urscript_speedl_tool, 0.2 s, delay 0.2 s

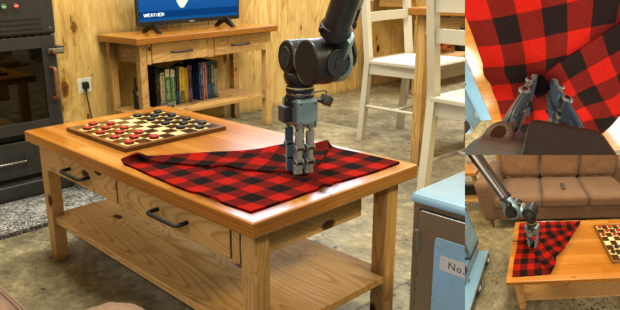R 145 424 1401, -1 100 0, -35 0 94, 28. Camera 903, -1 27 96, 100 3 0

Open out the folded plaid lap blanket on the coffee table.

speedl(in_tool([0.000, 0.000, 0.000, 0.00, 0.00, 0.00]), a=5)
rq_move(210)
